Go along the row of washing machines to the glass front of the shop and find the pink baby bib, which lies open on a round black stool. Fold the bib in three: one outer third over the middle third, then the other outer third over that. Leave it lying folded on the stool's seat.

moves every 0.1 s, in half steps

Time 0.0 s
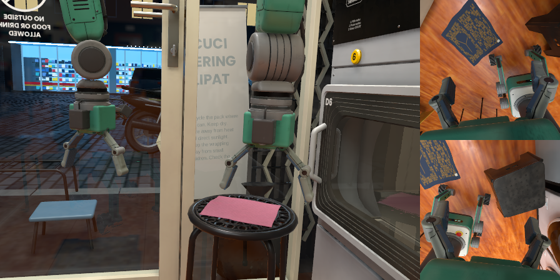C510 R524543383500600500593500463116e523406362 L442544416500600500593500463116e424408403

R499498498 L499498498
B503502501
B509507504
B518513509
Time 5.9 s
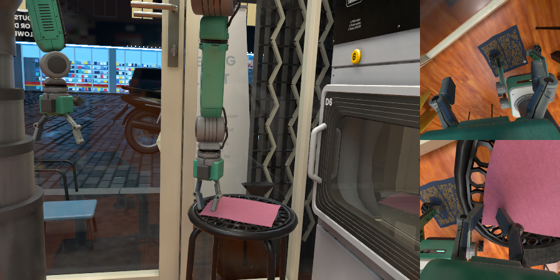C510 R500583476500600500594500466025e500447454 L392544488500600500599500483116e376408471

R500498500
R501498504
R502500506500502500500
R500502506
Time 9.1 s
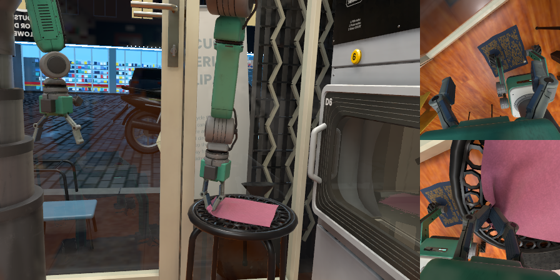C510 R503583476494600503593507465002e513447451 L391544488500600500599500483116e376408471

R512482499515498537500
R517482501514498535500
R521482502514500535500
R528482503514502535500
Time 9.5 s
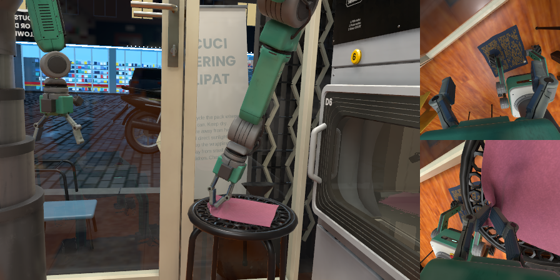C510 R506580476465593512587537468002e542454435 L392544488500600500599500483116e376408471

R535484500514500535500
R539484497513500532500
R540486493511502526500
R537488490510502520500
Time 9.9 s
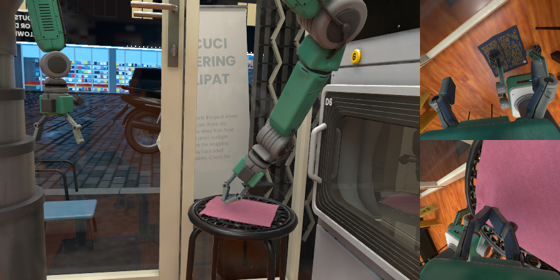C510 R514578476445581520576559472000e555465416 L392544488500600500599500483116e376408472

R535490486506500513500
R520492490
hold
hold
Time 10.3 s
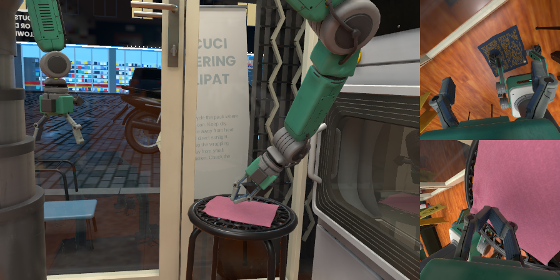C510 R519577474440577522572564473000e558467411 L392544488500600500599500483116e376408472

R480496502494500487527
R459494503490500472500
R444492508487498460500
R440496507483498455500
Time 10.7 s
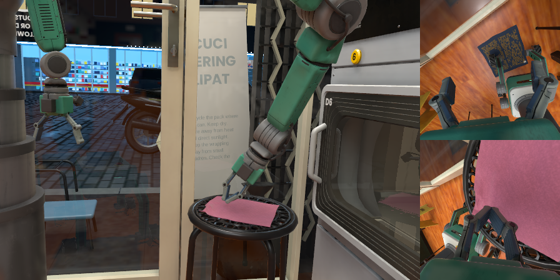C510 R512577475454587517582549470000e552457423 L392544488500600500599500483116e376408472

R444500508483500453500
R450506508483500455500
R460514507484500459500
R470520504487498462500
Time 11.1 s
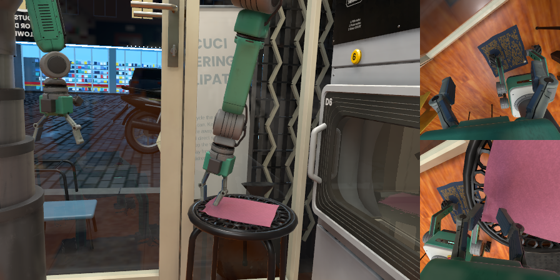C510 R501579476485599505593516466027e519444449 L391544488500600500599500483116e376408472

R480520502490498472500e388520530
R490516501493500481500e432522511
R498510499e464518504
R498502499499500496500e484508501
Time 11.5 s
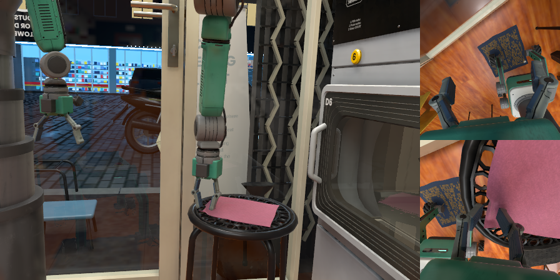C510 R499583477499600500594500466027e501447453 L392544488500600500599500483116e376408471

hold
hold
hold
R498496499
R501496498
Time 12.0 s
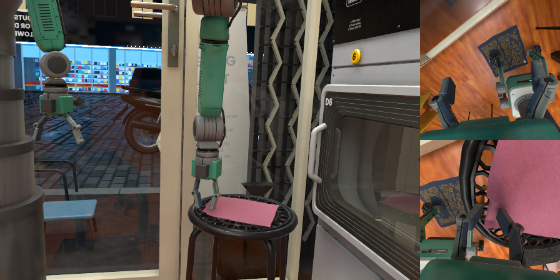C510 R499583477500600500594500467027e500447454 L392544488500600500599500483116e376408471

R507500496
R511502495
R505502496
R499500498
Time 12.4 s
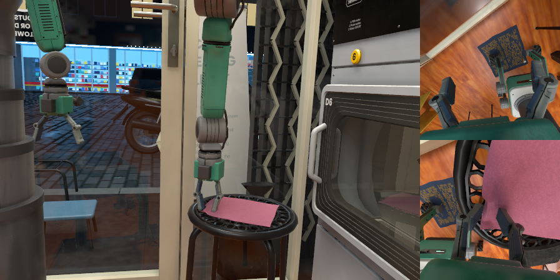C510 R501584476500600500594500466027e502448453 L392544488500600500599500483116e376408471

R498502499
R499502498500500500494
hold
R501502498500500500487
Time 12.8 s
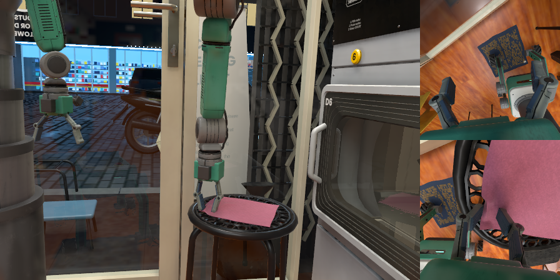C510 R501584476501600499594499466027e502448453 L392544488500600500599500483116e376408471

R503502497
R505500495501500502490
R505500495501500502491
R505500496500500500493
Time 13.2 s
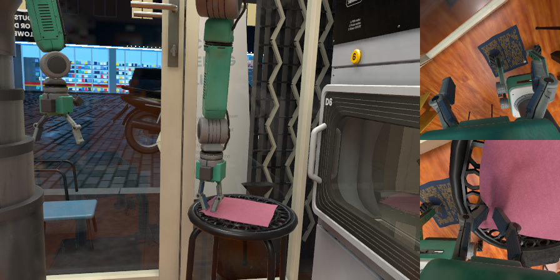C510 R502584476500600500594500466013e503448453 L392544488500600500599500483116e376408471

R505502496500500500493
R507502496500502500492
R507502496500502500491
hold
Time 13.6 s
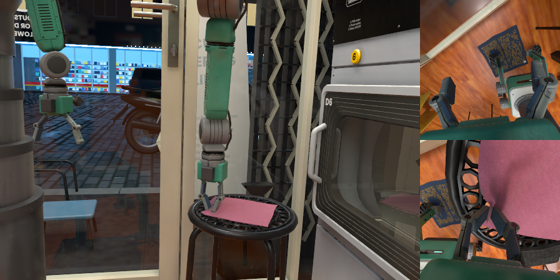C510 R503584476500600500594500466006e504448453 L391544488500600500599500483116e376408471

hold
hold
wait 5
R503490497506500515500
R505484495510500528500
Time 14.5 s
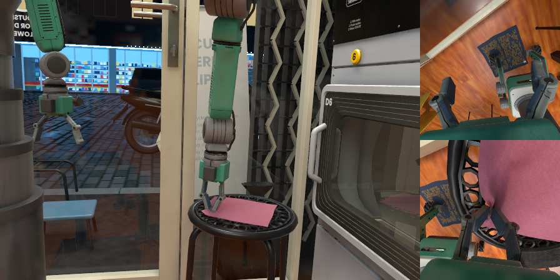C510 R503583475493600502594507466006e509448452 L391544488500600500599500483116e376408471

R510482497512500536495
R512482499512500536500
R519482501514500535500
R521482502514500535500
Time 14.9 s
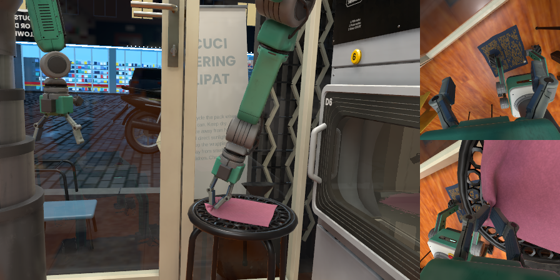C510 R506581475467594511588534468004e537452438 L392544488500600500599500483116e376408471

R528482503514500535500
R534482501514500535500
R538486495513500532500
R537488492511502526500
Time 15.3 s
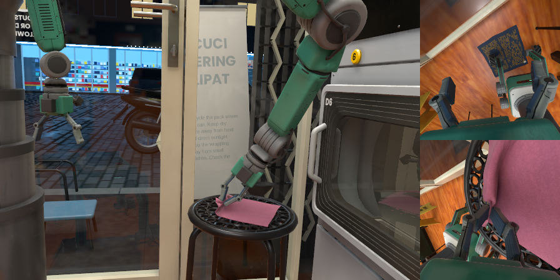C510 R514578475446582519577557472004e554464417 L392544488500600500599500483116e376408471

R534488488508502521500
R532488487506500513500
R529492484
R526494482
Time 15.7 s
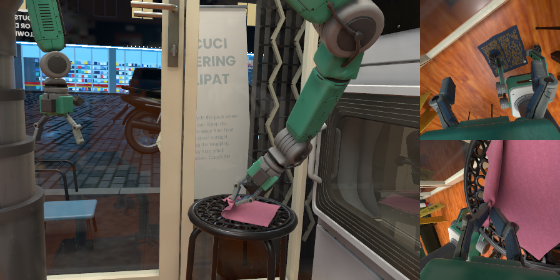C510 R521577472440577522572564474004e559468409 L392544488500600500599500483116e376408472

R525498478
R523500477
R517506481
R513512486
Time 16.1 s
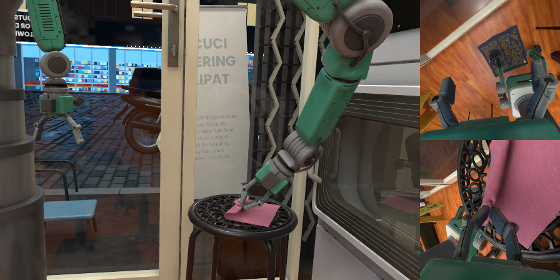C510 R526578469440577522572564474004e561468405 L392544488500600500599500483116e376408472

R506514490
R500512494
R499506496
hold
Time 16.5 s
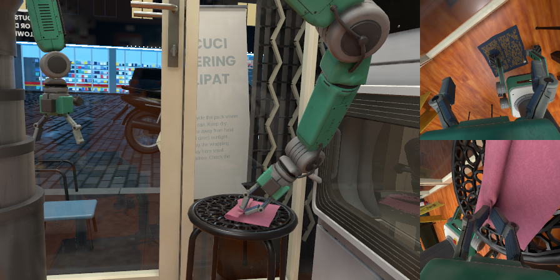C510 R527581467440577522572564474004e560471405 L392544488500600500599500483116e376408472

hold
hold
R494490502500500500510
R489484505498500501523
R489484505
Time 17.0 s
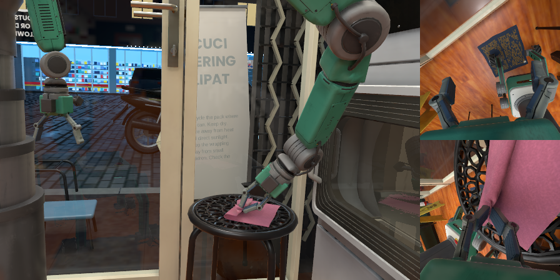C510 R526580468440577521572564474004e560470405 L392544488500600500599500483116e376408472

R490488503500500500534
R492488500
R494490500
hold
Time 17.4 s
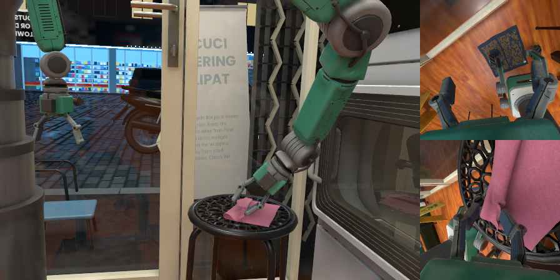C510 R524578468439577521572564474038e560468406 L392544488500600500599500483116e376408472

hold
R498496499
R498496499499500498492
R497500497494500485500
R496504495490500472487
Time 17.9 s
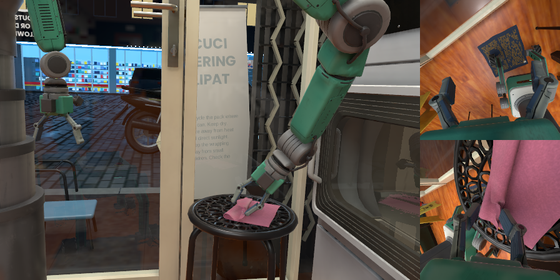C510 R524579468445582519577558472031e560466407 L392544488500600500599500483116e376408472

R496504495488500466500e486456552
R496504495488500466497
R498504494488500466500
R498504494486500465500
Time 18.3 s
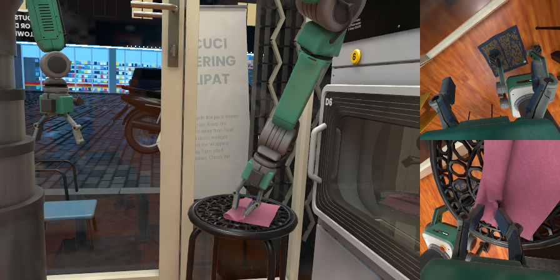C510 R523581467465593512587537468022e555455421 L392544488500600500599500483116e376408472

R497502497486500465500
R498500499488500464500
R501500502488500464500
R502500508486500466500
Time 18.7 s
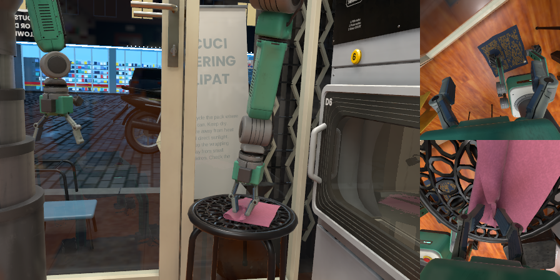C510 R524582467493600502594507466022e533445442 L392544488500600500599500483116e376408472

R504500515492500477500
R504498520
R508498523
R510498528
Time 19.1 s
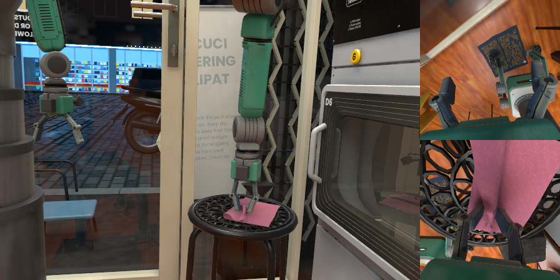C510 R526582473500600500594500466022e524446447 L392544488500600500599500483116e376408471

R508496529
R508496527
R504496515
hold
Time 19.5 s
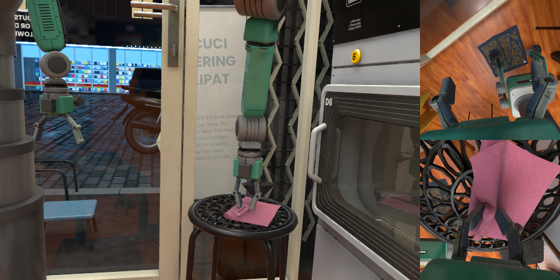C510 R527582477500600500594500466022e525448446 L392544488500600500599500483116e376408471

hold
hold
hold
R504496507
R511496516
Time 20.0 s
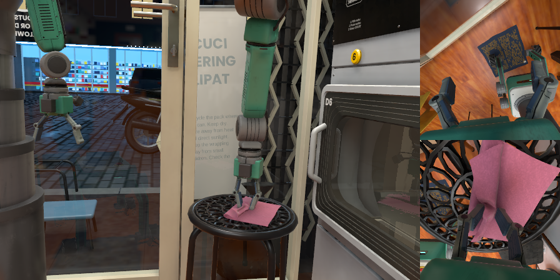C510 R528582478500600500594500466022e526449446 L392544488500600500599500483116e376408471

R516496520
R517496524
R516496527
R514494527
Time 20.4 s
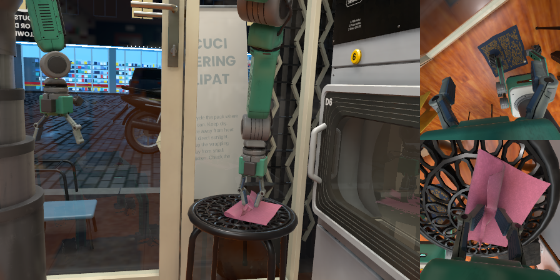C510 R531582484500600500594500466022e527452444 L392544488500600500599500483116e376408471

R511496526
R511496524
R506496515
hold
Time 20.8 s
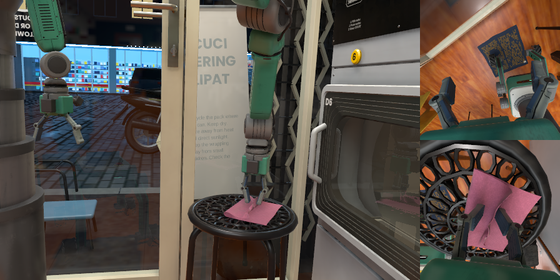C510 R534582489500600500594500466022e527456443 L392544488500600500599500483116e376408471

hold
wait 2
R499494498500502500491
R501494498500502500478
R503496497
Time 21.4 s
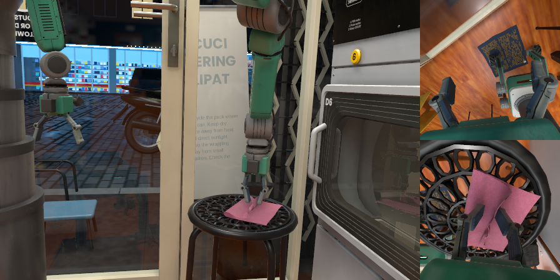C510 R534582489500600500594500465022e528455443 L392544488500600500599500483116e376408471

R503496497
R505496496
R505496496
R503496495
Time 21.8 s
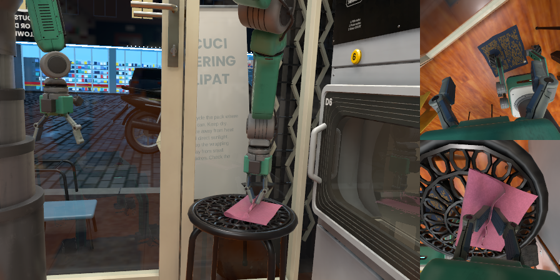C510 R536582488500600500594500465003e528456442 L392544488500600500599500483116e376408471

hold
hold
hold
hold
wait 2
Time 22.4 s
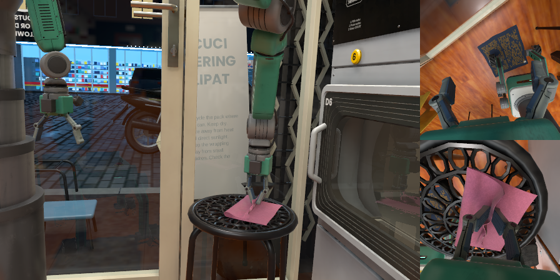C510 R536582488500600500594500465003e528456442 L392544488500600500599500483116e376408471

hold
hold
hold
hold
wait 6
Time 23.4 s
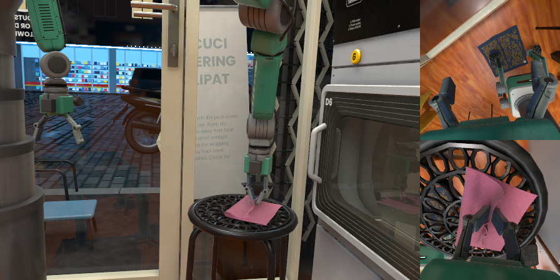C510 R536582488500600500594500465003e528456442 L392544488500600500599500483116e376408471

hold
hold
hold
hold
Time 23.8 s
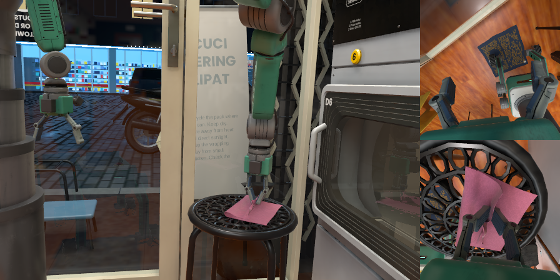C510 R536582488500600500594500465003e528456442 L392544488500600500599500483116e376408471

hold
hold
hold
hold
hold
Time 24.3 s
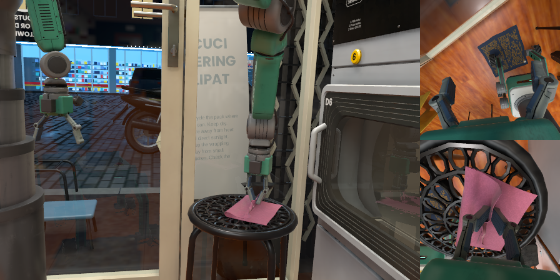C510 R536582488500600500594500465003e528456442 L392544488500600500599500483116e376408471

hold
hold
hold
hold
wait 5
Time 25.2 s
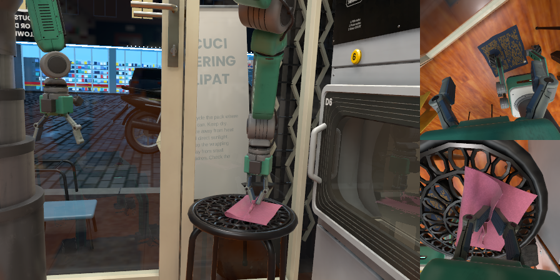C510 R536582488500600500594500465003e528456442 L392544488500600500599500483116e376408471

hold
hold
hold
hold
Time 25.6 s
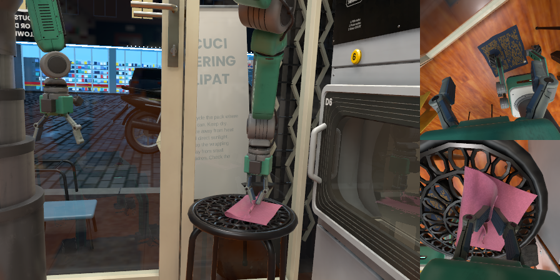C510 R536582488500600500594500465003e528456442 L392544488500600500599500483116e376408471

hold
hold
hold
R498490499508502512500
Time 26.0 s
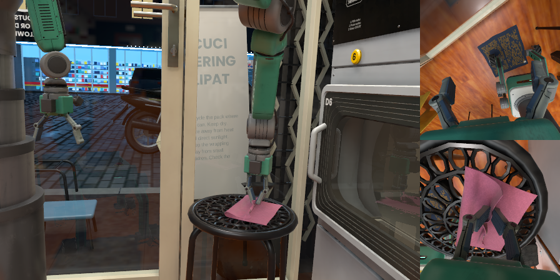C510 R535582488499600500594502465003e528456442 L392544488500600500599500483116e376408471

R498484499514504527500
R496478501516504533500
R492478502516504533500
R487480504516504535500
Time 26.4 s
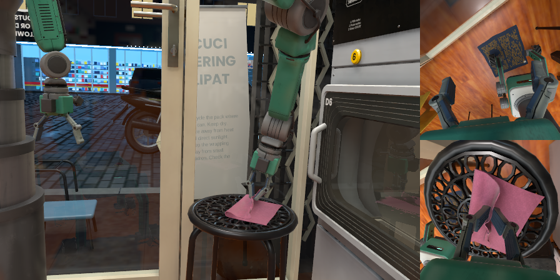C510 R534578489475596512589527464003e542456433 L392544488500600500599500483116e376408471

R483482505516504535500
R481486507516506535500
R479490508514506534500
R481494507513504530500
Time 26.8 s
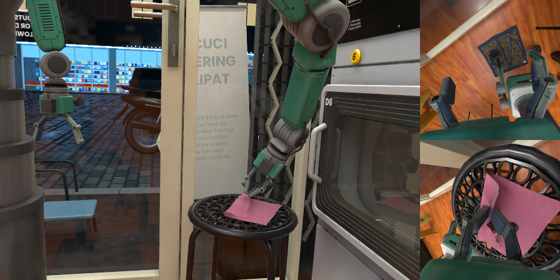C510 R531577490455587522579550464003e549465423 L392544488500600500599500483116e376408472

R483498507511504526500
R487500504508502521500
R490502501506500513500
hold
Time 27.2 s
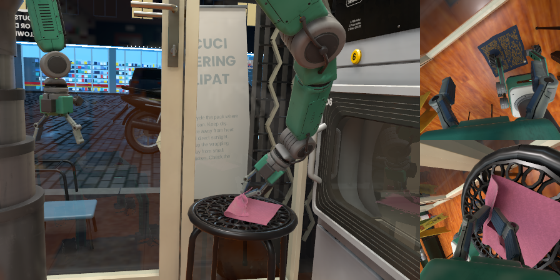C510 R529578492442577528569564467003e547473420 L392544488500600500599500483116e376408472

hold
hold
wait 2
R501500496500502500500
R504504493
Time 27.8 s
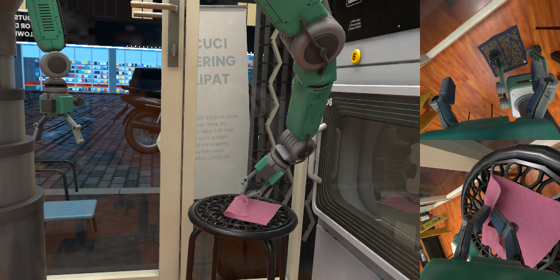C510 R529578491442577528569564467003e547473420 L392544488500600500599500483116e376408472

R508508491
R509508493
R507506494
R503502495500500500511
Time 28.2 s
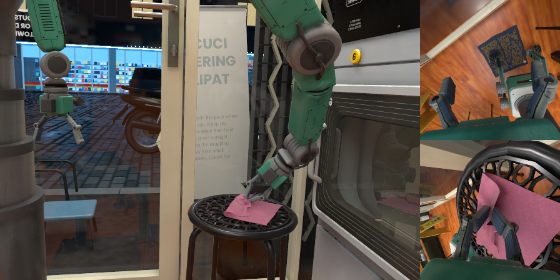C510 R531581490442577528569564466003e545476419 L392544488500600500599500483116e376408472

R498494499
R492488502500500500522
R492486502
R496488499499500498500
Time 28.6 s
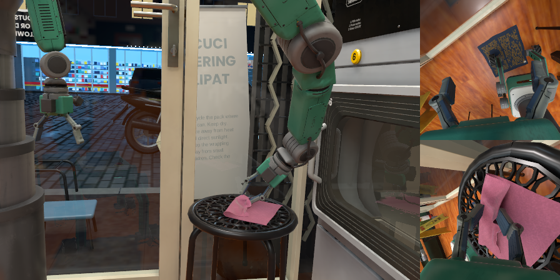C510 R530579491442577528569564466025e546475419 L392544488500600500599500483116e376408472

R507488494498500494500
R518488489494500487500
R525484487490500480500
R522480483487500475500
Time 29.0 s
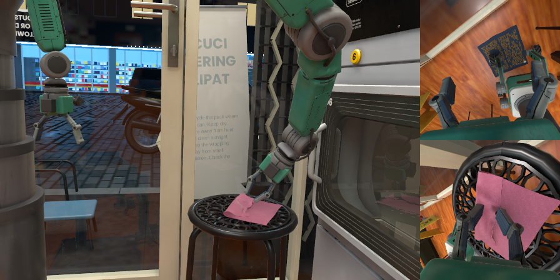C510 R534578489449583525574556464025e549469420 L392544488500600500599500483116e376408472

R517466470482500466500e522416525
R506456457479500456500e508386543
R494460443479498454500e470380571
R486470437477498455500e423392595
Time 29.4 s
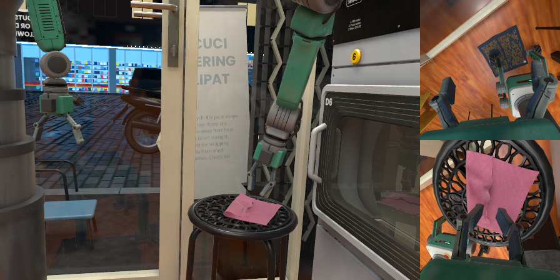C510 R535570479480597510588523458025e550446429 L392544488500600500599500483116e376408472

R487480439478500458500e396416594
R490482451484500465500e393448578
R494488471490500478500
R497494490
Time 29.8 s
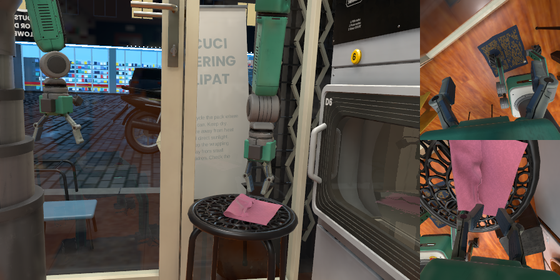C510 R534568470501600501590500456025e531432445 L391544488500600500599500483116e376408472

hold
hold
hold
hold
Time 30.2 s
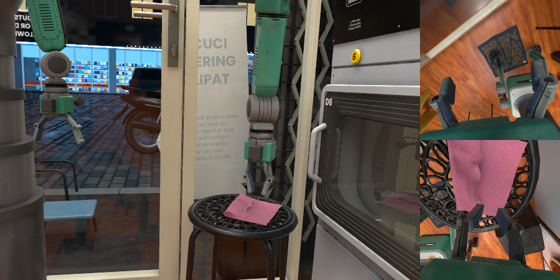C510 R534568470500600500590500456025e530432445 L392544488500600500599500483116e376408471

R488510508500494500500
R480524516500488500500
R476538517500484500500
R476544517500482500500
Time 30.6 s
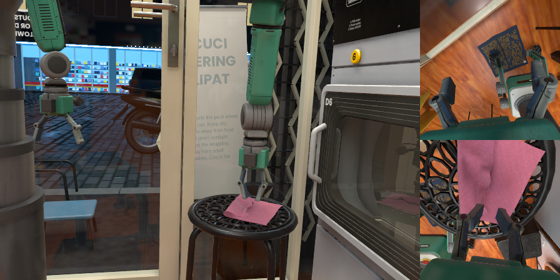C510 R530575474500600500594500465025e528438446 L392544488500600500599500483116e376408471

R484542511500484500500
R491532507500486500500
R497522503500490500500
R498516501500494500500
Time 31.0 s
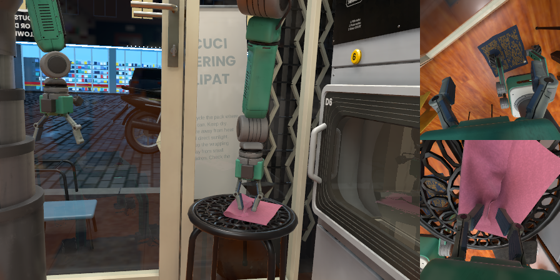C510 R528583475500600499597500474025e527448445 L392544488500600500599500483116e376408471

hold
R498498499
hold
hold
R498496499502500499489
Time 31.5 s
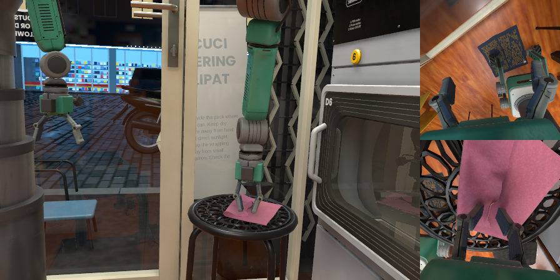C510 R528583475500600499597500475025e527449445 L392544488500600500599500483116e376408471

R496496499502498499475
R494496500500498500500
hold
R494496500
